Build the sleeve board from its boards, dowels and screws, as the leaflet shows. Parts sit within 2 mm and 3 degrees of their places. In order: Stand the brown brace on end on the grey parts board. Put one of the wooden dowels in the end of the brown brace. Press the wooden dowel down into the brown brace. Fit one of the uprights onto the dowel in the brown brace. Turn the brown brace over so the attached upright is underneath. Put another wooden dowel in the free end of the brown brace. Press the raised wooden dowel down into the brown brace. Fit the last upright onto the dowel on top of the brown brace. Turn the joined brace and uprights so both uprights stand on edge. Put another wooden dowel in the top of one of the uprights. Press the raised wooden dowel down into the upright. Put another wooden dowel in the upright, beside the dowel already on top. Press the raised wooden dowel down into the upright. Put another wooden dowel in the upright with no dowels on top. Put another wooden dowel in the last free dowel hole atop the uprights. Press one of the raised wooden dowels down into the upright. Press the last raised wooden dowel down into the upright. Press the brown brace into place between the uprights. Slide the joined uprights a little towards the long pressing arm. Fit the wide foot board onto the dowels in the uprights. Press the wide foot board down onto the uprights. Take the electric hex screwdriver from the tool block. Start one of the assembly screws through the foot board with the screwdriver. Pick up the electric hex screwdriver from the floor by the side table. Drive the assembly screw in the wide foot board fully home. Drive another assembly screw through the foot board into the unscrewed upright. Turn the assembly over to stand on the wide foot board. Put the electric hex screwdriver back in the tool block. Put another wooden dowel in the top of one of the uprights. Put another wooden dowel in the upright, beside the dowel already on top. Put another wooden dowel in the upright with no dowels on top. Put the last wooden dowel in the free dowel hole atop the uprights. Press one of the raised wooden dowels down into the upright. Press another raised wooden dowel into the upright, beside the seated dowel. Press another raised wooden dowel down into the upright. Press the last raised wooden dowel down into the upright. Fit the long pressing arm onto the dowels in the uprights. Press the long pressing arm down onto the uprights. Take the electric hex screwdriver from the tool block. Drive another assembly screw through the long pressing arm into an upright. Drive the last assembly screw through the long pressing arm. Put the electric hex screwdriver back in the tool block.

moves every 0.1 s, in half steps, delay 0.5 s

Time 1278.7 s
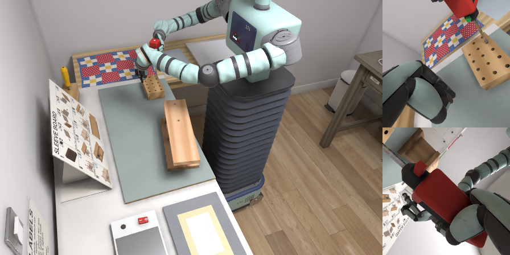C545 R454692570433507426574490433006t515533600i518554602m504549601e521689665 L449713537508599490561487421000t518463568i514460605m505463562e522667485

R504500500
hold
hold
hold
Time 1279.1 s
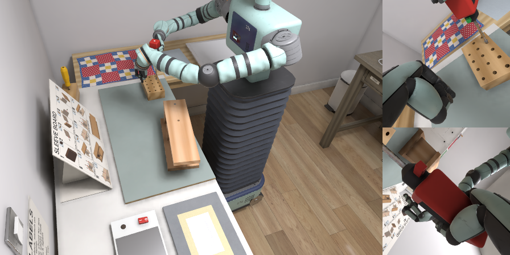C545 R454693570433507426574489433006t515533600i518554602m504549601e521689665 L449713538508599490561487421000t518463568i514460605m505463562e522667485

hold
hold
hold
hold
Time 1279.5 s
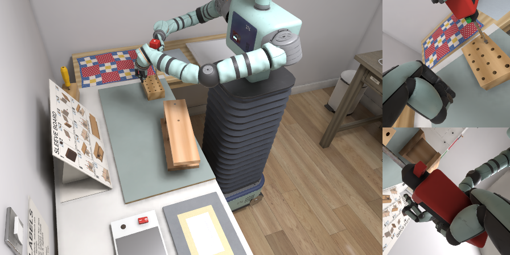C545 R454693570433508426574490433006t515533600i518554602m504549601e521689665 L449713537508599490561488421000t518463568i514460605m505463562e522667485

hold
hold
hold
hold
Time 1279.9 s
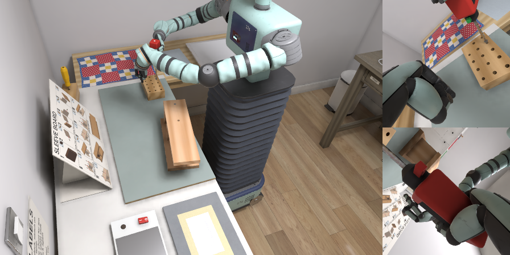C545 R454693570433508426574490433006t515533600i518554602m504549601e521689665 L449713538508599490561487421000t518463568i514460605m505463562e522667485

R502498499
R502496499
R502492499
R504486500
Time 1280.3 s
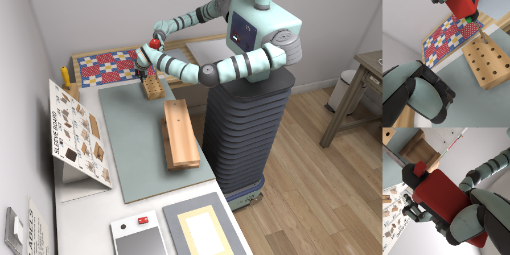C545 R454693570433508426574490433006t515533600i518554602m504549601e521689665 L449713537508599490561487421000t518463568i514460605m505463562e522667485

R506482499
R506478499
R504476500
R503476498e497498499
